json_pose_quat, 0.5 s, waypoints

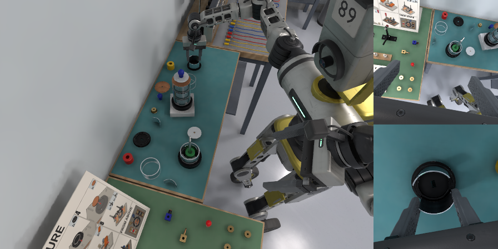R 275 -594 40, 0 0 -100, 99 -13 0, 50. L 291 170 426, 50 -32 -80, -54 -84 0, 110. Base. Camera 511 325 867, -11 -53 -84, -98 21 -1
{"right": {"position": [0.275, -0.594, 0.040], "rotation": [0.000, -0.751, -0.660, 0.002], "gripper": 0.050}, "left": {"position": [0.291, 0.170, 0.426], "rotation": [0.088, 0.912, -0.267, 0.300], "gripper": 0.110}, "base": [0.000, 0.000, 0.000]}

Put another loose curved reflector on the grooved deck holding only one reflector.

{"right": {"position": [0.275, -0.593, 0.032], "rotation": [0.000, -0.747, -0.665, 0.002], "gripper": 0.039}, "left": {"rotation": [0.087, 0.912, -0.266, 0.299]}}
